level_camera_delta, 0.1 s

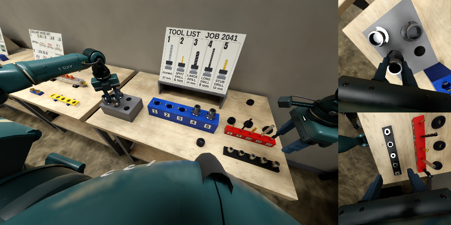R 386 343 180, 0 100 0, 35 0 94, 60. L -297 400 460, 0 100 0, 92 0 39, 31. Base. Head 17 48. Camera 1334, 0 75 66, 100 0 0

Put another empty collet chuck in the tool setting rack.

R500500500 L500467500500500500469 B500500500
